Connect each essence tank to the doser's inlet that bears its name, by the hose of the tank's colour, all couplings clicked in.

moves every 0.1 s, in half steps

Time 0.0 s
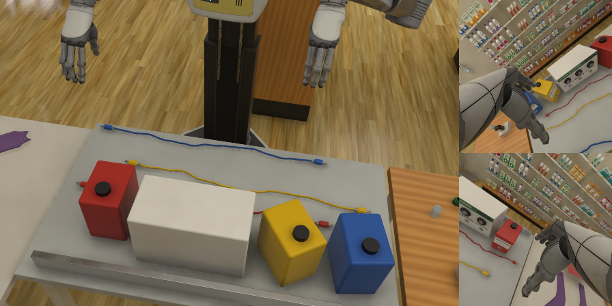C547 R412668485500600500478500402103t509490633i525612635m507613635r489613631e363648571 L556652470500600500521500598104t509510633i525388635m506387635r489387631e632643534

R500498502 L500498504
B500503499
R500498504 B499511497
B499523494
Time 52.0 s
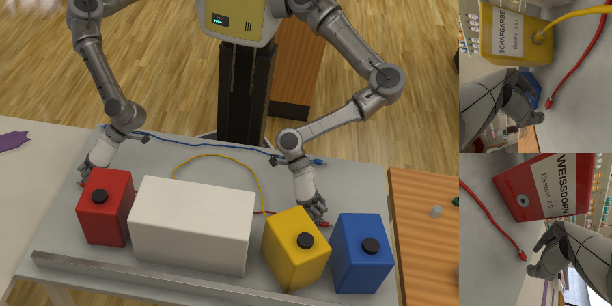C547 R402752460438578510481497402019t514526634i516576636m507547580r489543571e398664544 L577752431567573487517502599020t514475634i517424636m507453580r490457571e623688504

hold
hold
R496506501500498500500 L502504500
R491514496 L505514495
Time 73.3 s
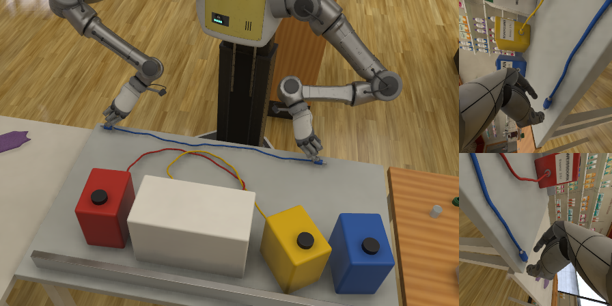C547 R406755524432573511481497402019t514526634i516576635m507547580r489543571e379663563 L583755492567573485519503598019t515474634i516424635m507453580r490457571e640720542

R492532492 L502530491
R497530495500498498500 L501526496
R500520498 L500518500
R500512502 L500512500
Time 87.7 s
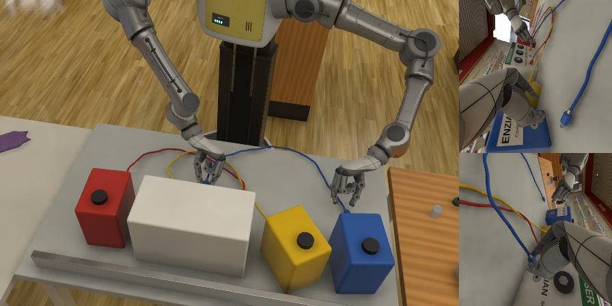C547 R494747450490578439599499483007t515530634i518558636m507549568r489547560e434643528 L594746439488578438598517502019t514474634i517425636m507453580r489457571e656681543

R494524452496500501500t494519494
R494518452496500499500t495521494i504480492
R493512459t495524492i504476489
R494506471t495528490i505473486
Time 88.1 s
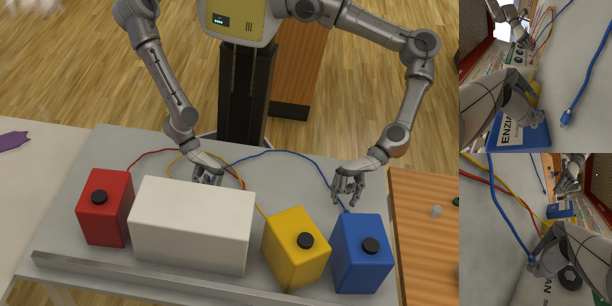C547 R493752440490577437599499483007t515530634i518558636m507549568r489547560e441649525 L594746439488578438598517502019t514474634i517424636m507453580r489457571e656681543

R496498482498500500500t495527491i505475488
R498496492t494519494i502483493m500500499r500500499
Rt494520494i502484493
Rt494520494i503483493
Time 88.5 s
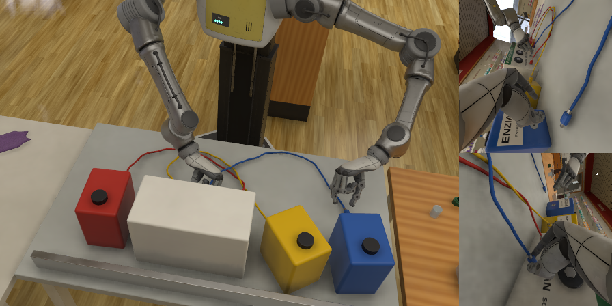C547 R492752437490577437599499483007t515530634i518558636m507549567r489547559e443650525 L594746439488578438598517502019t514474634i517424636m507453580r489457571e656681543

Rt494520494
Rt494519494m500499500r500500501
Rt494519494
R497498505t494519494
Rt494519494
Rt494519494
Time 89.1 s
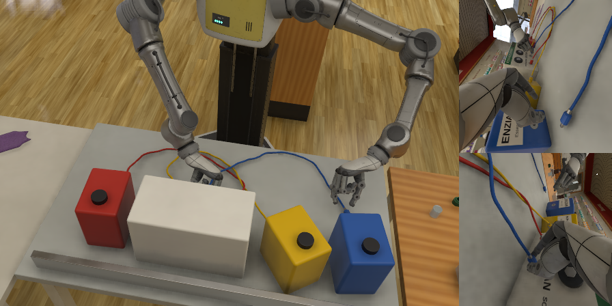C547 R492752437490577437599499483007t515530634i518558636m507548567r489547560e443650525 L594746439488578438598517502019t514474634i517424636m507453580r489457571e656681543

Rt494519494
Rt494519494
Rt494519494
R498498500t494519494
R497496497498500500500t494519494
R498494492t494519494
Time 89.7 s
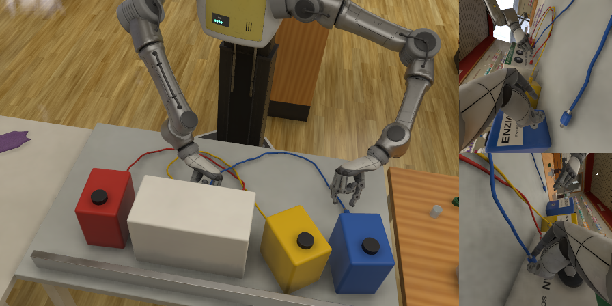C547 R492752436490576436599499483007t515530634i518558636m507548567r489547560e443651525 L594746439488578438598517502019t514474634i517424636m507453580r489457571e656681543

R498496492t494519494
R497498495t494519494
R498498498t494519494
Rt494519494
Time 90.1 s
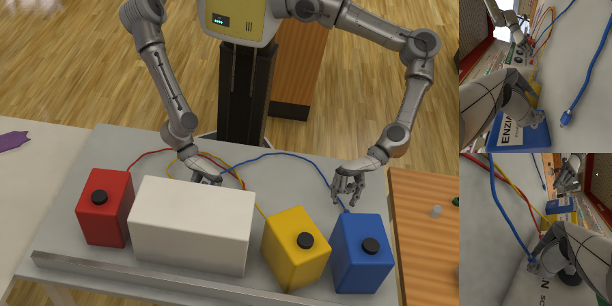C547 R492752434490576436599499483007t515530634i518558636m507548567r489547560e444651524 L594746439488578438598517502019t514474634i517424636m507453580r489457571e656681543

Rt494519494
Rt494519494
Rt494519494
Rt494519494
Rt494519494
Rt494519494
R498498498t494519494
R496498491t494519494
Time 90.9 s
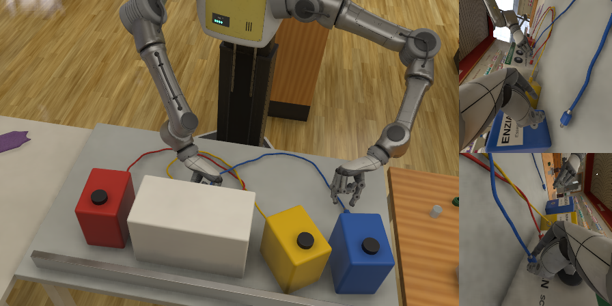C547 R492752434490576436599499483007t515530634i518558636m507548567r489547560e445651524 L594746439488578438598517502019t514474634i517424636m507453580r489457571e656681543

R497498486t494519494
R496496482t495522493i504480491
R496496480t495526492i504476489
R493496479t495529489i505473486
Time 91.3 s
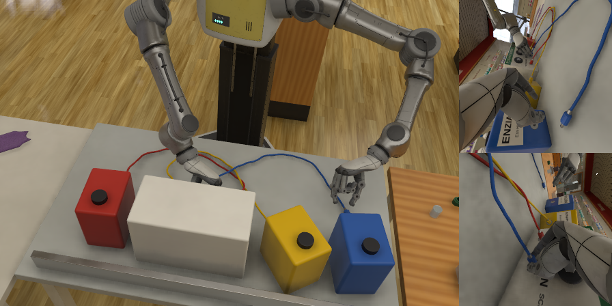C547 R491752431490577437599499483006t515530634i518558636m507548567r489547560e448653524 L594746439488578438598517502019t514474634i517425636m507453580r489457571e656681543

R494496481t496533488i506470484
Rt497536486i505468482
R495496495t497538484i506466480
R494496501t497538484i506466480
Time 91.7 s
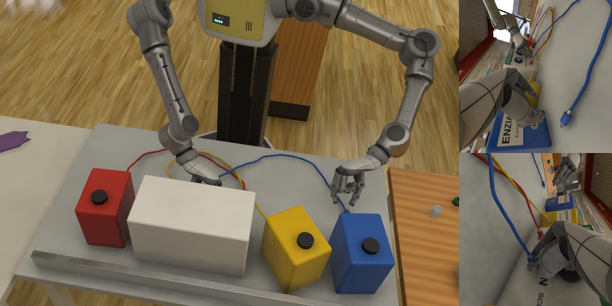C547 R491752431490577436599499483006t515531634i518558635m507548567r489547560e449653524 L594746439488578438598517502019t514474634i517424636m507453580r489457571e656681542

R497496503t496537484
Rt496537485i506465479
Rt496537485
Rt495537484
Rt495537484
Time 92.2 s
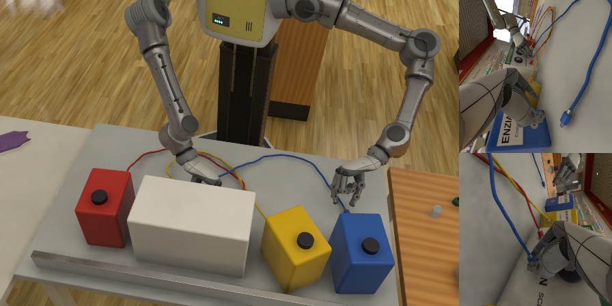C547 R491752431490576436599499483006t515531634i519558635m507548567r489547560e448653524 L594746439488578438598517502019t514474634i517424636m507453580r489457571e656681543

R497496505t495537484
R498496509t494537484
Rt494537484
Rt494537484
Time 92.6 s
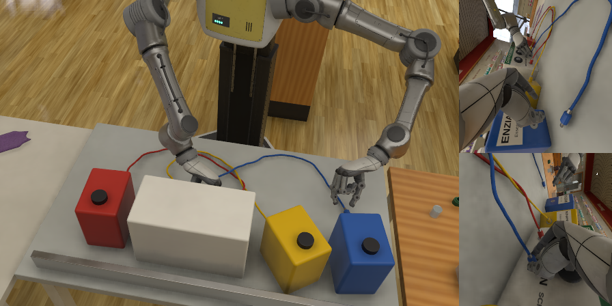C547 R491752431490576436599499483006t515531634i519558636m507548567r489547560e447652524 L594746438488578438598517502019t514474634i517424636m507453580r489457571e656681543

Rt494537484
Rt494537484
Rt493537484
Rt493537484 L501498506500498498500
Rt493537484 L506500509497494497500
Rt492537484 L513504513496486491500
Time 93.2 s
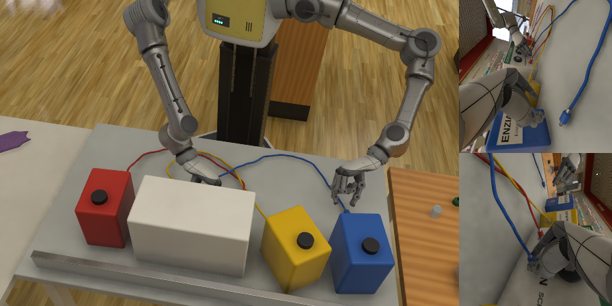C547 R491752431490576436599499483006t515531634i519558636m507548567r489547560e447652524 L594746439490578438599516504019t514474634i517424636m507453580r489457571e657681544

Rt492537484 L520510518493480487500
Rt492537484 L523514520493476485500
Rt492537484 L522520518492476483500
Rt492537484 L515516513493480485500
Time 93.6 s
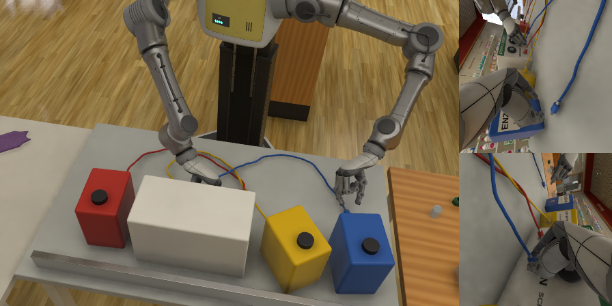C547 R491752431490576436599499483006t515531634i519558636m507548567r489547560e447653524 L600750442508575434598506519019t514474635i517424636m507453580r489457571e659678547

Rt492537484 L506512511496486491500
Rt492537484 L502504508
Rt492537484 L501498504500498498500
Rt492537484
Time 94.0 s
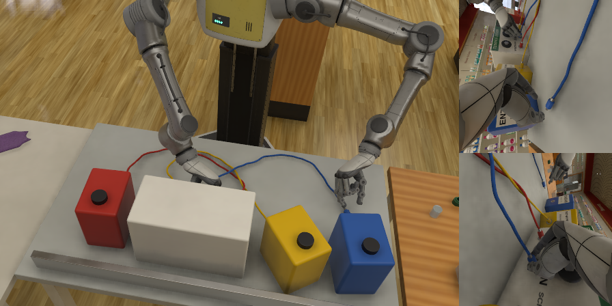C547 R491752431490576436599499483006t515531634i519558636m507548567r489547560e447652524 L601752442516573434597503526019t514474634i517424636m507453580r489457571e659677548

Rt492537484
Rt492537484
Rt492537484
Rt492537484
Rt492537484 L499496504
Rt492537484
Rt492537484
Rt492537484
Rt492537484
Rt492537484 L499500504
Rt492537484 L496512499
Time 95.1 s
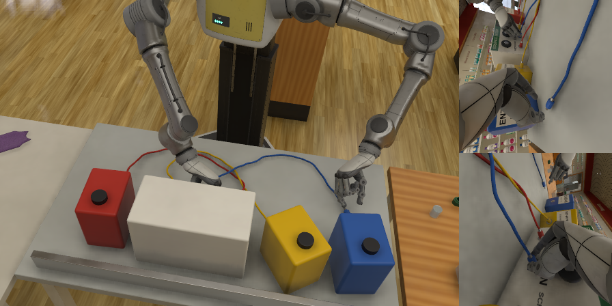C547 R491752431490576436599499483006t515531634i519558636m507548567r489547560e447652524 L601752442516573434597502526019t514474634i517424636m507453580r489457571e659677547

Rt492537484 L493524495
Rt492537484 L492534492498500500500
Rt492537484 L494536493
Rt492537484 L498530498
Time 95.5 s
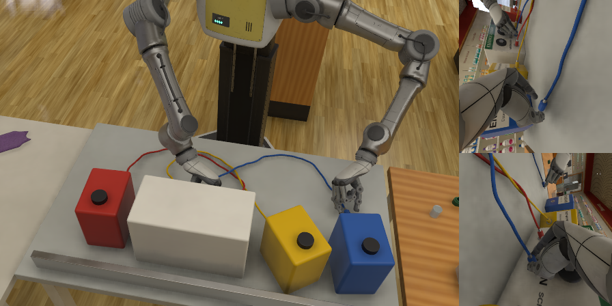C547 R491752431490576436599499483006t515531634i519558636m507548567r489547560e447652524 L600759440515573433597503526019t514474634i517424636m507453580r489457571e657685546

Rt492537484 L499516504
Rt492537484
Rt492537484
Rt492537484
Rt492537484
Rt492537484 Lt501495500i500503500
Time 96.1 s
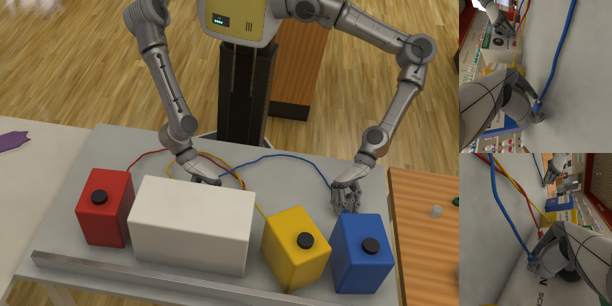C547 R491752431490576436599499483006t515531634i519558636m507548567r489547560e447652524 L600762440516573433597503526019t514474634i517424636m507453580r489457571e657687546

Rt492537484 L498498502t501493500i500506500
Rt492537484 Lt501493500
Rt492537484 L499498504t501494500i500506500
Rt492537484 Lt501494500i500506500
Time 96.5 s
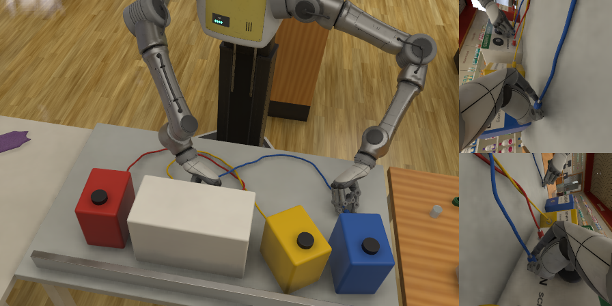C547 R491752431490576436599499483006t515531634i519558636m507548567r489547560e447653524 L600762440516573433597503526011t515469635i517430636m507453580r489457571e657687546

Rt492537484 Lt501494500i500506500
Rt492537484 Lt501493500i500506500
Rt492537484 Lt501492499
Rt492537484 Lt502487496i502511496m500500499r500500499
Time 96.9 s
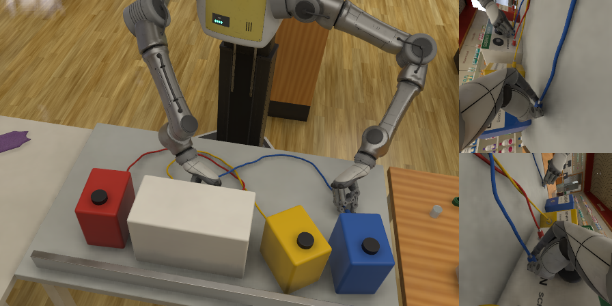C547 R491752431490576436599499483006t515531634i519558636m507548567r489547560e447653524 L600762440516573433597503526006t516466636i517435637m507453580r489457571e657687546

Rt492537484 Lt503474490i505524490m500500497r500500497
Rt492537484 Lt505462482i507535481m500500496
Rt492537484 Lt505462482i505535481r500500497
Rt492537484 Lt505463482i501535480m500500497r500500497
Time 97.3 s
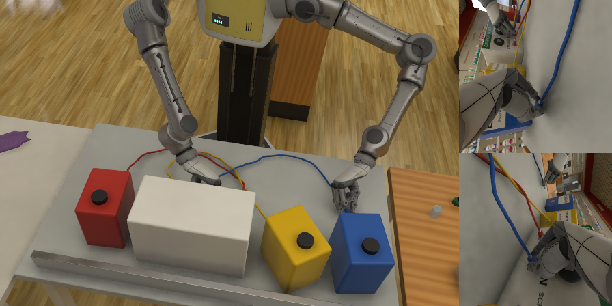C547 R491752431490576436599499484006t515531634i519558636m507548567r489547560e447653524 L600762440515573433597503526003t516464635i519437636m507453576r489457568e657687546

Rt492537484 Lt505463483i505534482m500500497r500500497
Rt492537484 Lt505465484i506533483m500500497r500500497
Rt492537484 Lt505463482i506535481m500500497r500499497
Rt492537484 Lt505463482m500500497r500499497
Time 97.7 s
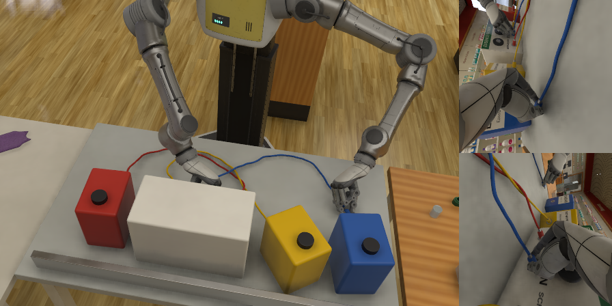C547 R491752431490576436599499484006t515531634i519558636m507548567r489547560e447653524 L600762440516573433597503526003t516464635i517437636m507453573r489456564e657687546

Rt492537484 Lt505463482m500500497r500499497
Rt492537484 Lt505463482m500500497
Rt492537484 L499492504t505463482m500499497r500499498
Rt492537484 L498482502t505463483
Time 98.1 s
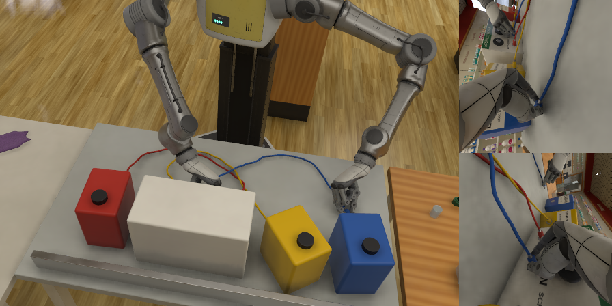C547 R491752431490576436599499484006t515531634i519558636m507548567r489547560e447653524 L600762440515573433597503526003t516463634i518437636m507452569r489455561e657687546

Rt492537484 L498464502t505467486i505531485m500499498r500499499
Rt492537484 L498450502t503475491i503524490r500499499
Rt492537484 L499450504t503481494i502518494r500499499
Rt492537484 L500460502t503482494
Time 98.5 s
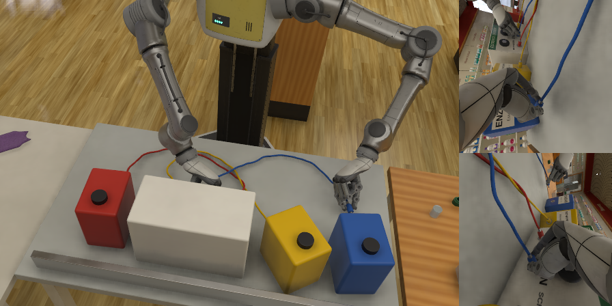C547 R491752431490576436599499483006t515531634i519558636m507548567r489547560e447652524 L600754440516573433597503526004t516464635i523436636m507451567r489454560e658679546

Rt492537484 L500478502i497519492
Rt492537484 Li502519493
Rt492537484
Rt492537484
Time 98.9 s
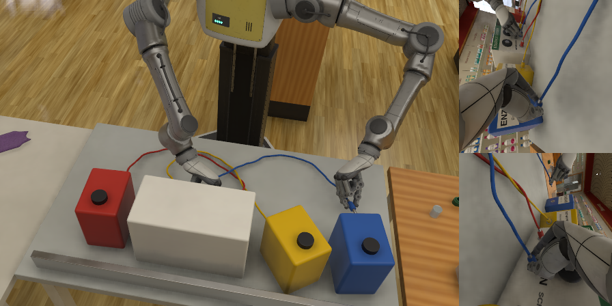C547 R491752431490576436599499483006t515531634i519558636m507548567r489547560e447652524 L600751440516573433597503526004t516464635i518436636m507451567r489453560e658677545

Rt492537484
Rt492537484
Rt492537484
Rt492537484
Rt492537484 L499496504
Rt492537484 L495492505502504500500
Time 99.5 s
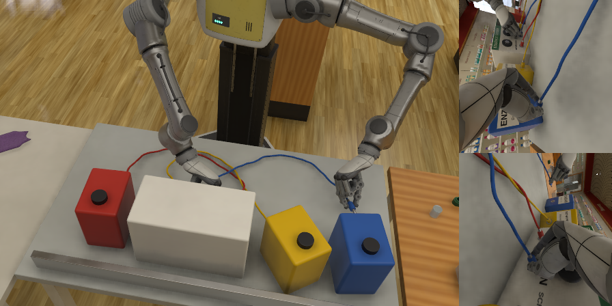C547 R491752431490576436599499483006t515531634i519558636m507548567r489547560e447652524 L600751440515573433597503525004t516464635i519436636m507451567r489453560e658677545

Rt492537484 L489486506504510499500
Rt492537484 L482478504506516499500
Rt492537484 L476476501508520498500
Rt492537484 L473476500510522498500t505479493i502521491
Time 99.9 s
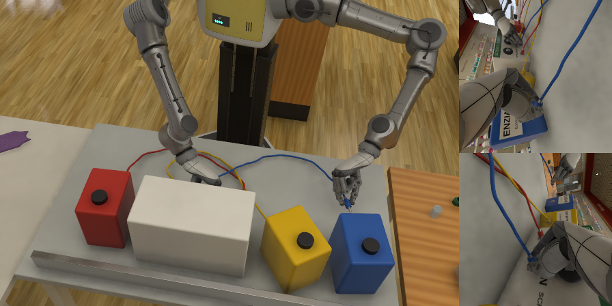C547 R491752431490576436599499483006t515531634i519558636m507548567r489547560e447652524 L596748440508576435599501514004t516464635i519436636m507451567r489453560e657671542

Rt492537484 L475480499510522500500t505475491i503525489
Rt492537484 L485486499508518500500t506472489i504528487
Rt492537484 L492492500504510499500t506470488i506529487
Rt492537484 L498494500502504500500t505478492i504521491
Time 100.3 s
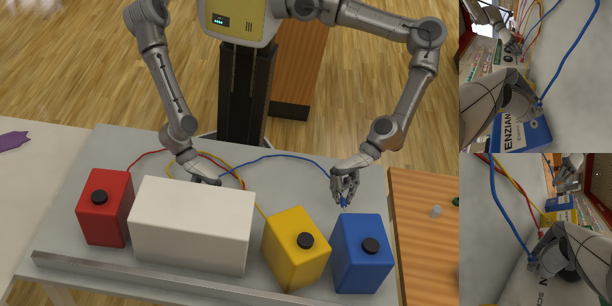C547 R491752431490576436599499483006t515531634i519558636m507548567r489547560e447652524 L593746439502579438600500503004t516464635i517436636m507451567r489453560e655668537

Rt492537484 Lt505482494i503518493
Rt492537484 Lt505481494
Rt492537484 Lt505481494
Rt492537484 Lt505481494
Rt492537484
Rt492537484
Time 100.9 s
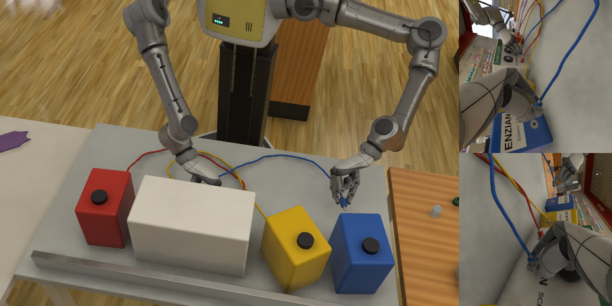C547 R491752431490576436599499483006t515531634i519558636m507548567r489547560e447652524 L593746439502579439600500503004t516464635i517436636m507451567r489453560e655668537

Rt492537484 L498498500
Rt492537484 L497504488
Rt492537484 L498510474502502500500
Rt492537484 L501518459
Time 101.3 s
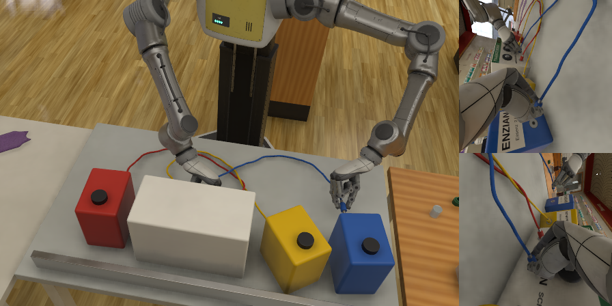C547 R491752431490576436599499483006t515531634i519558636m507548567r489547560e447652524 L593748435501579439600500502004t516464635i517436636m507451567r489453560e653670535

Rt492537484 L501520451502502502500e473550461
Rt492537484 L502516452t504481494i503519493e470548457
Rt492537484 L502506461502500500500t505479493i504521492e474532467
Rt492537484 L498500472t505479493
